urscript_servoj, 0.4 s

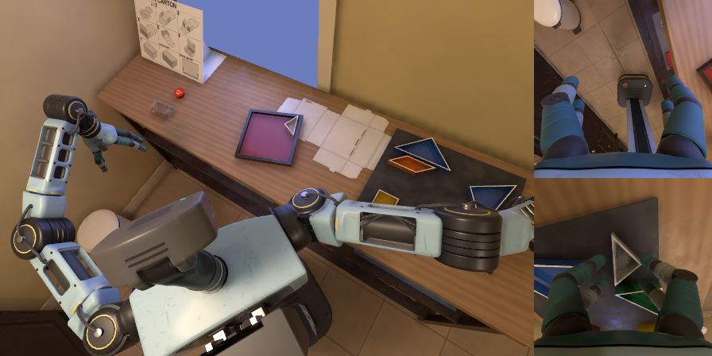R joints 56 145 -125 78 -40 52 -23, -155 -661 67, 0 0 -100, -30 96 0, 44, tips 19 -30 131, 19 30 131, -19 30 131, -19 -30 131. L joints 97 25 -76 67 -91 108 -47, 559 149 269, 0 0 -100, 0 -100 0, 112, tips 19 66 131, 19 -66 131, -19 -66 131, -19 66 131. Torso joints 687. Base. Camera -87 -140 963, 43 -8 -90, -47 -87 -15
servoj([0.9840, 2.5368, -2.1772, 1.3547, -0.6909, 0.9044, -0.4005]) # right
rq_move(154) # right
set_thumb([0.019, -0.030, 0.131]) # right
set_index([0.019, 0.030, 0.131]) # right
set_middle([-0.019, 0.030, 0.131]) # right
set_ring([-0.019, -0.030, 0.131]) # right
servoj([1.6947, 0.4302, -1.3202, 1.1652, -1.5844, 1.8934, -0.8234]) # left
rq_move(0) # left
set_thumb([0.019, 0.066, 0.131]) # left
set_index([0.019, -0.066, 0.131]) # left
set_middle([-0.019, -0.066, 0.131]) # left
set_ring([-0.019, 0.066, 0.131]) # left
set_torso([0.687])
set_base([0.000, 0.000, 0.0000])

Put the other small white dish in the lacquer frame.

servoj([0.9889, 2.5014, -2.2164, 1.3543, -0.6789, 0.8589, -0.3964]) # right
rq_move(152) # right
set_thumb([0.019, -0.031, 0.131]) # right
set_index([0.019, 0.032, 0.131]) # right
set_middle([-0.019, 0.031, 0.131]) # right
servoj([1.6932, 0.4303, -1.3207, 1.1659, -1.5850, 1.8922, -0.8229]) # left
set_base([0.000, 0.000, 0.0005])
